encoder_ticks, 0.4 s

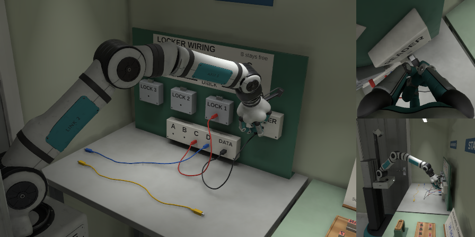R joints 26 42 68 18 41 147, 788 -293 202, 53 -3 -85, -85 5 -53, 19, tips 0 20 121, -21 6 82, 13 9 143, -13 11 143, 11 13 100. Torso joints 613. Base. Camera -394 -711 788, 77 48 -41, 53 -85 1
2341,2525,2821,2256,2520,3718,19,0,20,121,-21,6,82,13,9,143,-13,11,143,11,13,100,613,0,0,2048

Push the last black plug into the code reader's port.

2340,2544,2783,2239,2560,3753,5,0,27,107,-20,6,92,-1,7,137,1,8,137,17,9,95,613,0,0,2048
